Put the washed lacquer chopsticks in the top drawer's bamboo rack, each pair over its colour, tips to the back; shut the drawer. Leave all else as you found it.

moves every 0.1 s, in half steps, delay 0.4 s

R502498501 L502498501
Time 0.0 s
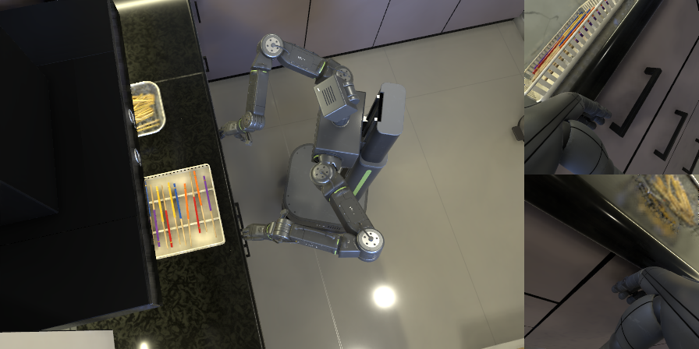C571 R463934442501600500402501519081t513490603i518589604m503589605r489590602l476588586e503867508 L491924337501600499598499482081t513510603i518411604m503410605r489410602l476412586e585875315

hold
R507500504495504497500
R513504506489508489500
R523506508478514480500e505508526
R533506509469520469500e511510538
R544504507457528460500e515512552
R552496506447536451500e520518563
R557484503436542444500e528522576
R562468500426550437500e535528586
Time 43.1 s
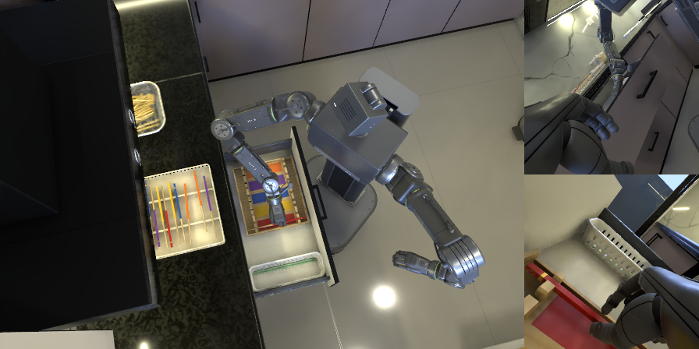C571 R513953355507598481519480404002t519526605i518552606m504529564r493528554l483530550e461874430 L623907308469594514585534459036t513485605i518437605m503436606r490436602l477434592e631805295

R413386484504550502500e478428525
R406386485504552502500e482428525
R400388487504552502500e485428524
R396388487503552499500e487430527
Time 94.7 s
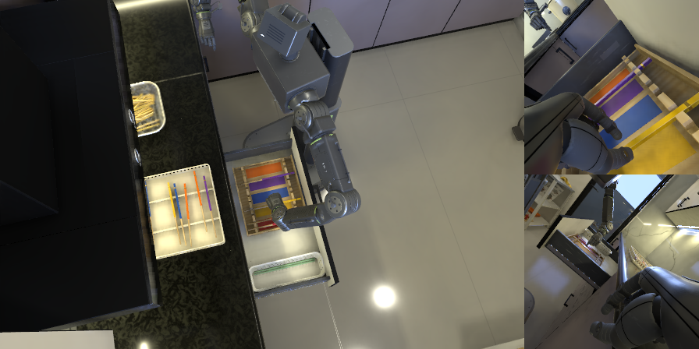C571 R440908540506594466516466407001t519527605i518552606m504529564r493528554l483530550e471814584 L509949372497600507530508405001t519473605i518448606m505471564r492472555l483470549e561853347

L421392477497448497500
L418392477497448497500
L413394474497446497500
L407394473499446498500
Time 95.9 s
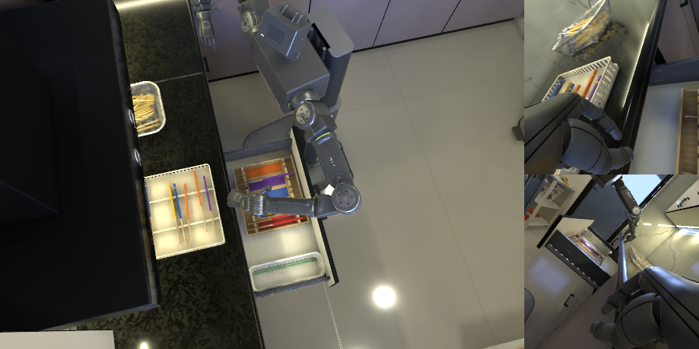C571 R440908540506594466516466407001t519527605i518552606m504529564r493528554l483530550e471814584 L471902363500600500588501452001t519473605i518448606m505471564r492472555l483470549e562841346

L373490489497448497500
L378500495499452498500
L392514496499458498500
L409528498497464500500
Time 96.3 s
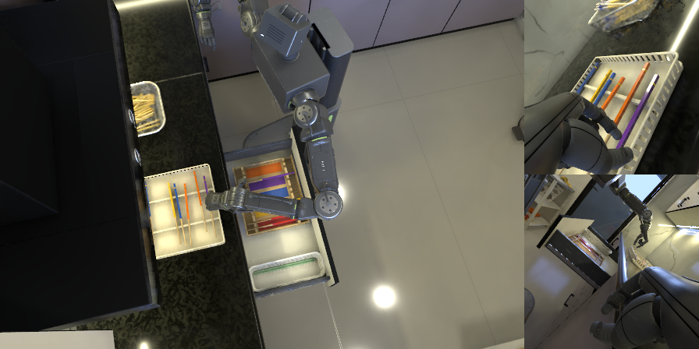C571 R440908540506594467516466407001t519527605i518552606m504529564r493528554l483530550e471814584 L451894359501600500598499480001t519473605i518448606m505471564r492472555l483470549e548849343

L438536497497476500500e435520515
L463538500497486500500
L484530500
hold
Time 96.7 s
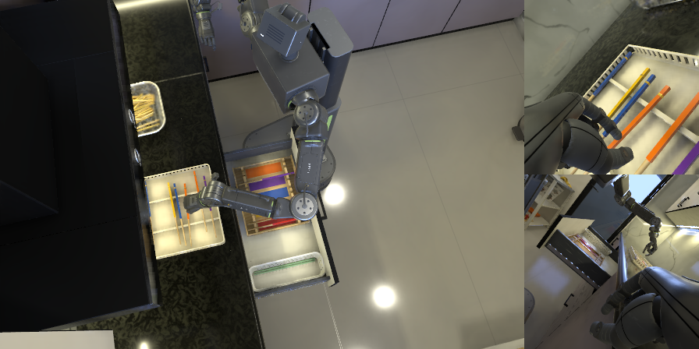C571 R440908540506594467516466407001t519527605i518552606m504529564r493528554l483530550e471814584 L434894358503600501600497502001t519473605i518448606m505471564r492472555l483470549e528855344

hold
hold
hold
hold
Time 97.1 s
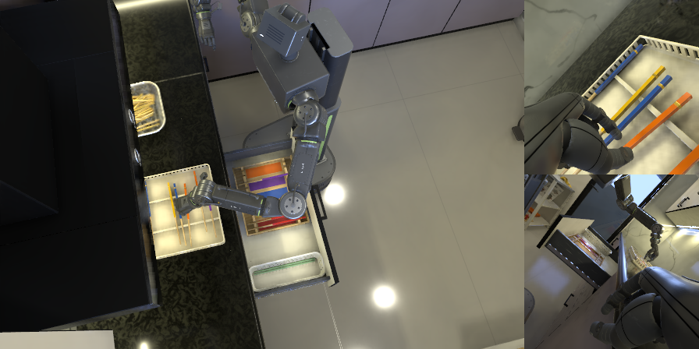C571 R440908540506594466516466407001t519527605i518552606m504529564r493528554l483530550e471814584 L425899358504600500599496513001t519473605i518448606m505471564r492472555l483470549e520858346

hold
hold
L504498499
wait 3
L497498497500498500500
L495500494502496499500
L493510495
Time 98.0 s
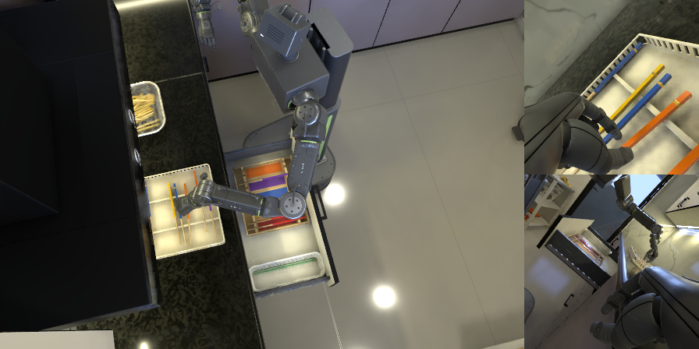C571 R440908540506594466516466407001t519527605i518552606m504529564r493528554l483530550e471814584 L425900358503600500599497514001t519473605i518448606m505471564r492472555l483470549e520858346

L496520495
L500526500
L503526500
L503522500
L502518499
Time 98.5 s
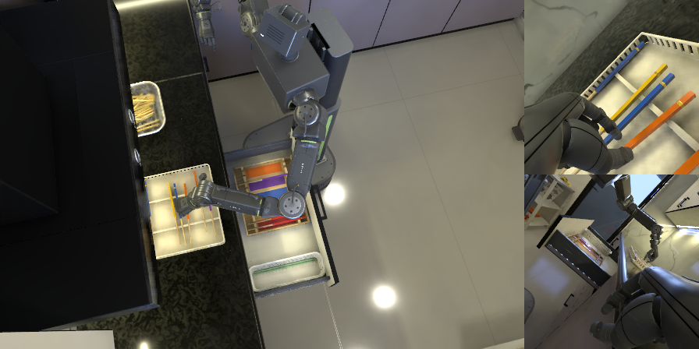C571 R440908540506594466516466407001t519527605i518552606m504529564r493528554l483530550e471814584 L424900357504600500599496515001t519473605i518448606m505471564r492472555l483470549e519858347

hold
hold
hold
hold
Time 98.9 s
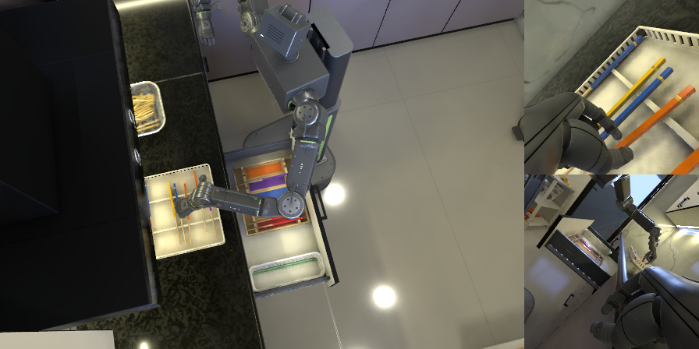C571 R440908540506594466516466407001t519527605i518552606m504529564r493528554l483530550e471814584 L424904357504600501599496515001t519473605i518448606m505471564r492472555l483470549e519860347

Lt499495500i500506500
hold
hold
Lt499497500
Lt498496500i499504499
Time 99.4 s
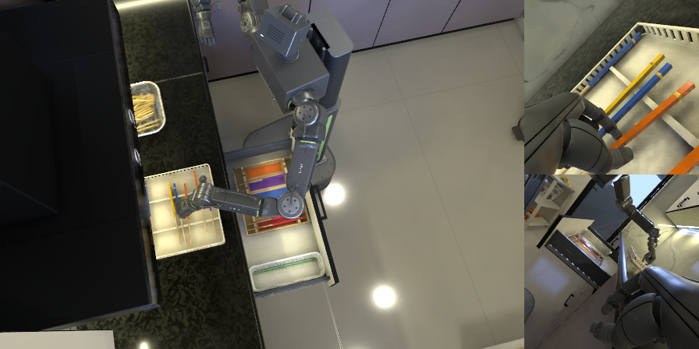C571 R440908540506594466516466407001t519527605i518552606m504529564r493528554l483530550e471814584 L424906357504600501599496515001t519473605i518448606m505471564r492472555l483470549e519861347

Lt498494499i499505498
Lt498493498
Lt499492497i500504498
Lt500492496i500505498
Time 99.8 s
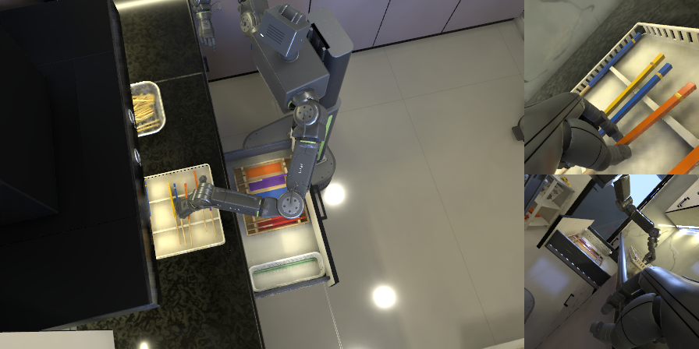C571 R440908540506594466516466407001t519527605i518552606m504529564r493528554l483530550e471814584 L424906357504600501599496515000t518470605i518452606m505471564r492472555l483470549e519861347

Lt502493496i500507497
hold
hold
hold
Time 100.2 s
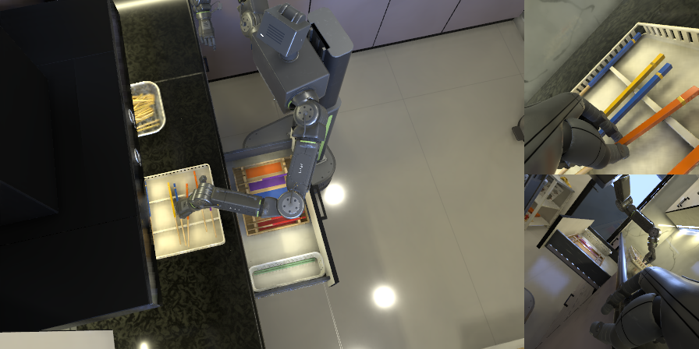C571 R440908540506594466516466407001t519527605i518552606m504529564r493528554l483530550e471814584 L424906357504600501599496515000t516468605i517451606m505471564r492472555l483470549e519861347

L504486499
L510474499
L525456502500506503500
L545446510500514503500
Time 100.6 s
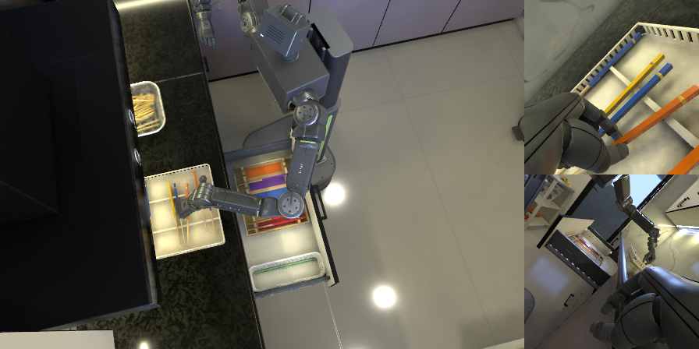C571 R440908540506594466516466407001t519527605i518552606m504529564r493528554l483530550e471814584 L424906357504600501599496515000t517467604i518452605m505471564r492472555l483470549e519861347

L578444516501524504500
L606448521501532504500
L630460527502538506500
L639468532502542506500
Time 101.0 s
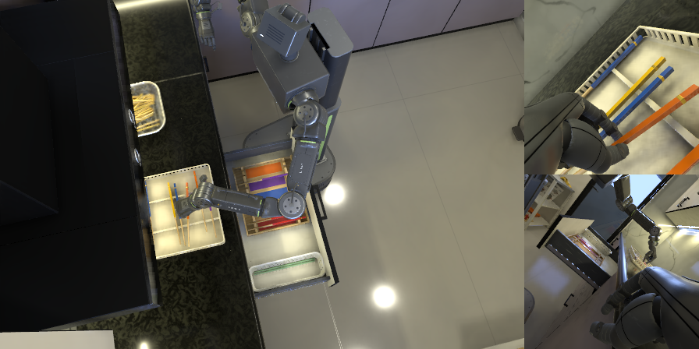C571 R440908540506594466516466407001t519527605i518552606m504529564r493528554l483530550e471814584 L425904357504600500599496515000t517467604i518452605m505471564r492472555l483470549e520859347

L646480537505544506500
L646490540505544506500
L645498543505544506500
L642504545502544506500
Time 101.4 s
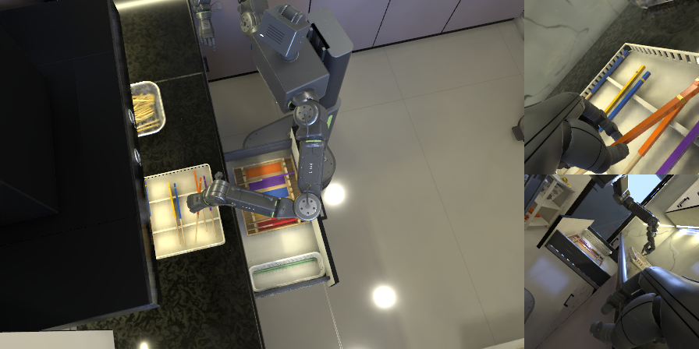C571 R440908540506594466516466407001t519527605i518552606m504529564r493528554l483530550e471814584 L439895360501600500600499500000t517467604i518452605m505471564r492472555l483470549e534854343

L639514548502544506500
L635524552502544506500e600422544
L628536557504544507500
L619546565504546507500
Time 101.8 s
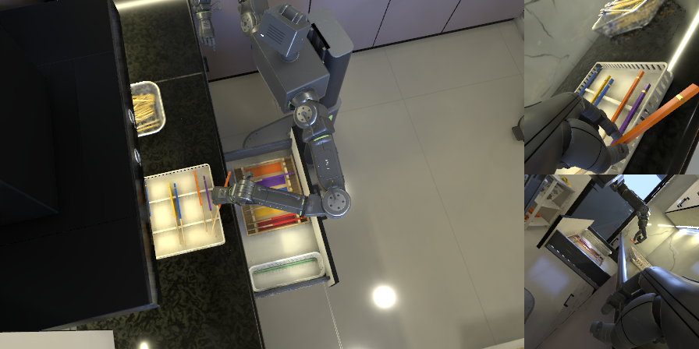C571 R440908540506594466516466407001t519527605i518552606m504529564r493528554l483530550e471814584 L461893365497600501597503477000t517467604i518452605m505471564r492472555l483470549e557844344

L605562576504548505500
L590578586503550503500
L570588593501550502500
L550594597501552502500
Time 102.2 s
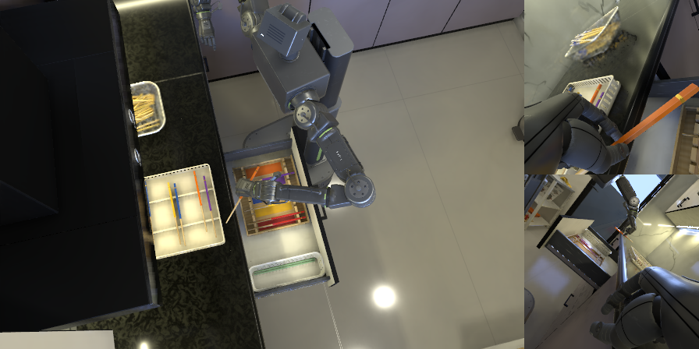C571 R440908540506594466516466407001t519527605i518552606m504529564r493528554l483530550e471814584 L480895372494600502590506457000t517467603i518452605m505471564r492472555l483470549e573831351

L533596595500552500500
L521600594499552498500
L511604595499552498500
L504608593497550497500
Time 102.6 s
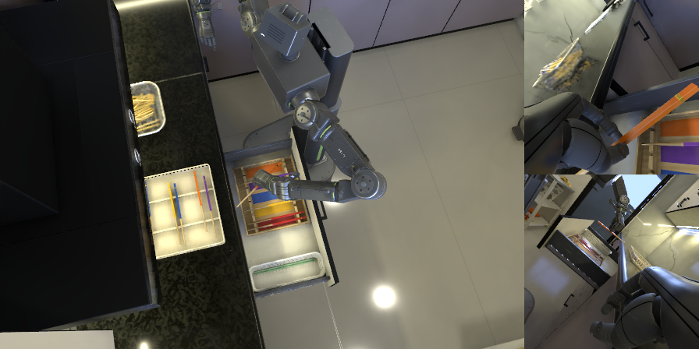C571 R440908540506594466516466407001t519527605i518552606m504529564r493528554l483530550e471814584 L497907385492600505573510433000t517467603i518452605m505471564r492472555l483470549e577829353

L498608588497548497500
L493604579497544497500
L491594565496536498500
L493582550497526500500
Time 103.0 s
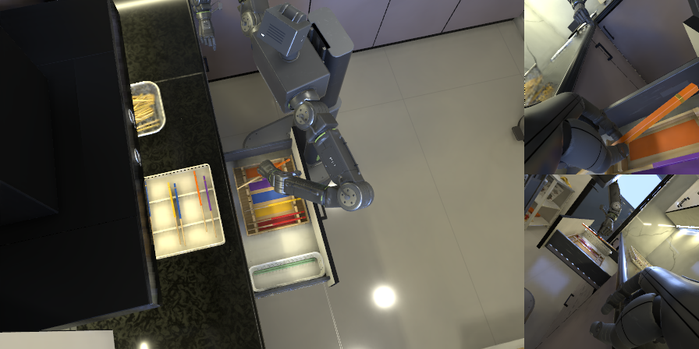C571 R440908540506594467516466407001t519527605i518552606m504529564r493528554l483530550e471814584 L501923400494600507552509415000t517467603i518452605m505471564r492472555l483470549e567841348

L495566535497516500500
L500550521500510500500
L503530510
hold
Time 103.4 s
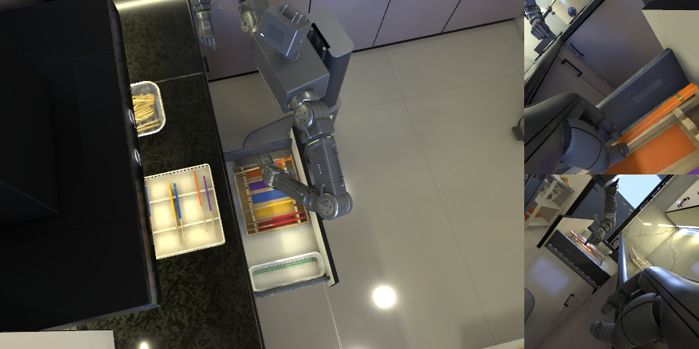C571 R440908540506594467516466407001t519527605i518552606m504529564r493528554l483530550e471814584 L500940412497600507529508405000t517467603i518452605m505471564r492472555l483470549e553860347

hold
hold
hold
hold
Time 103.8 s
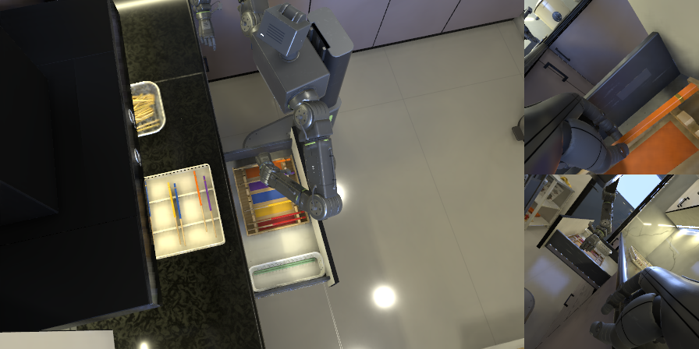C571 R440908540506594466516466407001t519527605i518552606m504529564r493528554l483530550e471814584 L500949417498600507522507403000t517467603i518452605m505471564r492472555l483470549e548868349

hold
L500500500
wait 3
L504502499498496501500
L507506499498494501500
L508508501498492501500
L510510502500492500500
L507514502
L504516502
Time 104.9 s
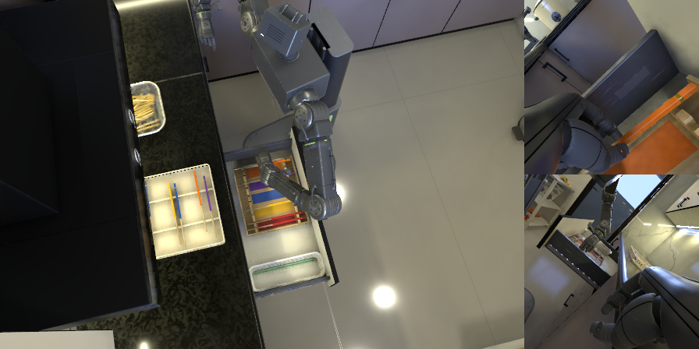C571 R440908540506594466516466407001t519527605i518552606m504529564r493528554l483530550e471814584 L499950417498600507522507403000t517467603i518452605m505471564r492472555l483470549e548869349

L503514500
L503510500
L504506499
hold
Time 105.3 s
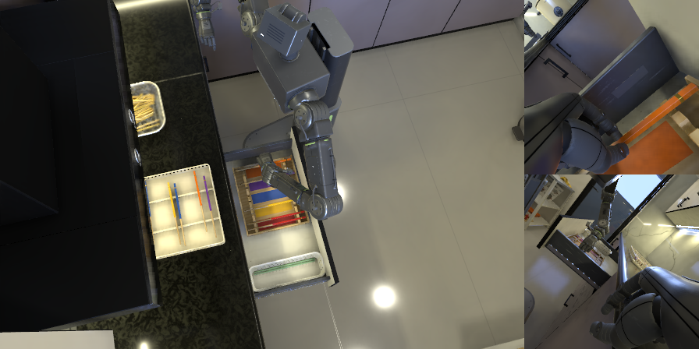C571 R440908540506594466516466407001t519527605i518552606m504529564r493528554l483530550e471814584 L501951417497600506526506404000t517467603i518452605m505471564r492472555l483470549e549869350

hold
hold
Lt504503500i500496500
Lt507506500i500493500
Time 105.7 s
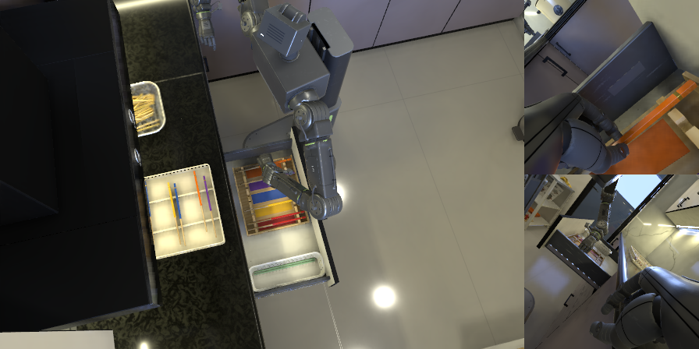C571 R440908540506594466516466407001t519527605i518552606m504529564r493528554l483530550e471814584 L501953417497600506526507404000t517467603i518452605m505471564r492472555l483470549e549870350

Lt509507500i500493500
Lt503504500i500496500
Lt497501501i500501500
Lt494499501i500503500
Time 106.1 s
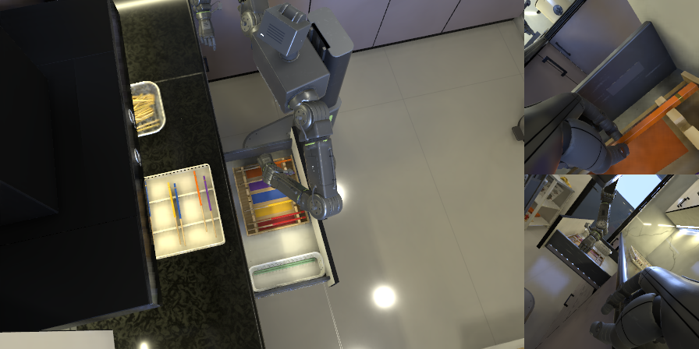C571 R440908540506594466516466407001t519527605i518552606m504529564r493528554l483530550e471814584 L501953417497600506526507404000t518468604i518451605m505471564r492472555l483470549e549870350

hold
hold
Lt499500500
hold
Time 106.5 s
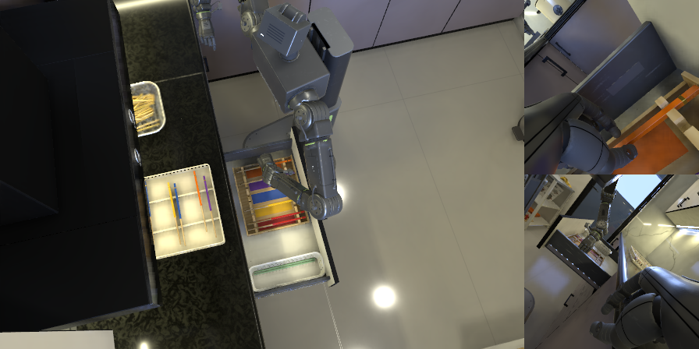C571 R440908540506594466516466407001t519527605i518552606m504529564r493528554l483530550e471814584 L501953417497600506526507404003t524474604i518445605m505471564r492472555l483470549e549870350

hold
L500490500
L499476498499498498500
L488454492499492498500
L477436482499484498500
L465424467499472498500
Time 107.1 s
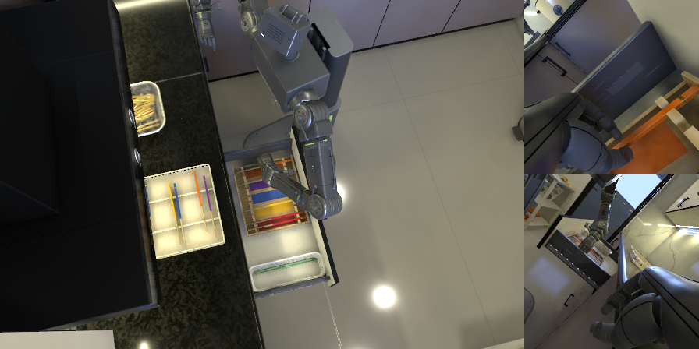C571 R440908540506594466516466407001t519527605i518552606m504529564r493528554l483530550e471814584 L501953417497600506526507404001t519473605i518448605m505471564r492472555l483470549e549870350

L456418453499462498500
L451418445499454498500
L447418440497450497500
L443418441497450497500
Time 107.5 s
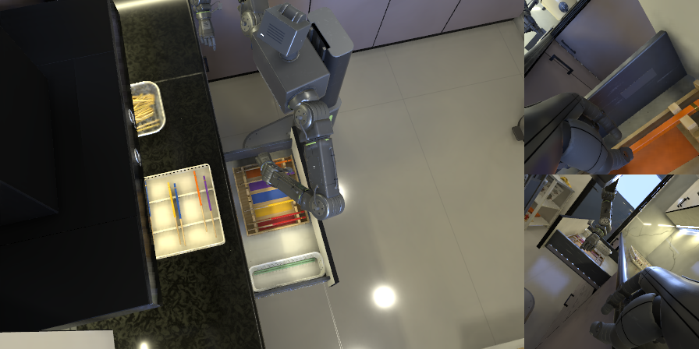C571 R440908540506594466516466407001t519527605i518552606m504529564r493528554l483530550e471814584 L499946416498600505531506405001t519473605i518448605m505471564r492472555l483470549e550867349

L440416441496450498500
L437414440496450498500
L434412440496448498500
L433410439497448497500
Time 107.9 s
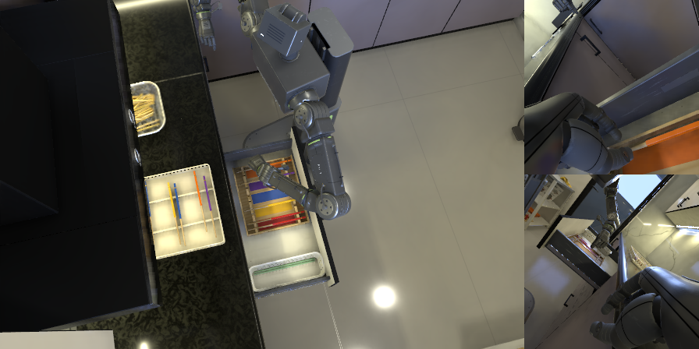C571 R440908540506594466516466407001t519527605i518552606m504529564r493528554l483530550e471814584 L491933407498600503553504415001t519473605i518448605m505471564r492472555l483470549e554859347

L432410437497448497500
L430412438497448497500
L427416441497448497500
L423424442497448500500
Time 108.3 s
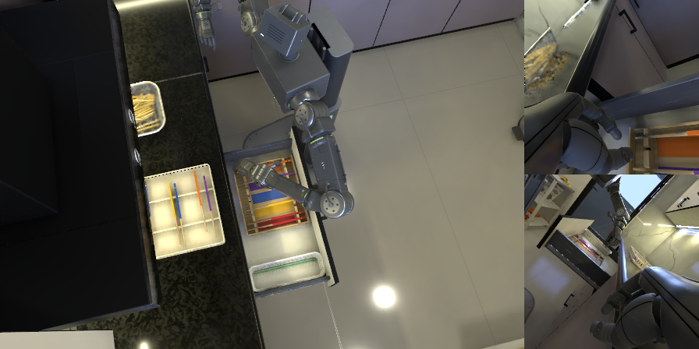C571 R440908540506594466516466407001t519527605i518552606m504529564r493528554l483530550e471814584 L481920398500600501574501433001t519473605i518448605m505471564r492472555l483470549e556852346

L418434443497450500500e451506491
L414444444497450500500e440510490
L413452445499450498500
L410464448499448498500
